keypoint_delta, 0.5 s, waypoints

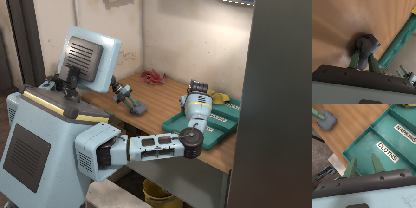R 159 830 1485, -16 83 54, 96 1 27, 43. L -129 936 1716, 66 72 -23, 71 -69 -15, 26. Base. Camera 969, 0 47 88, 100 0 0

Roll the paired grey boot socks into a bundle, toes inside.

R500500500 L505497499496504501502497500 B500500500
